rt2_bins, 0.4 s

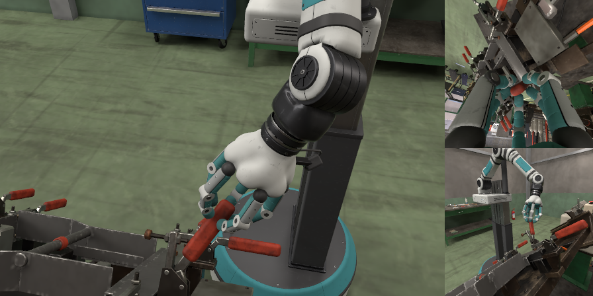R 123 654 1130, 47 14 -87, 25 93 28, 28, tips 0 -21 147, 22 -7 148, 13 18 147, -13 18 147, -21 -7 147. Camera 46 1046 1603, 15 -74 -66, -98 -20 0

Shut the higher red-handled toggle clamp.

0 128 128 128 128 128 128 243 128 136 122 114 132 118 120 117 119 136 117 118 143 132 118
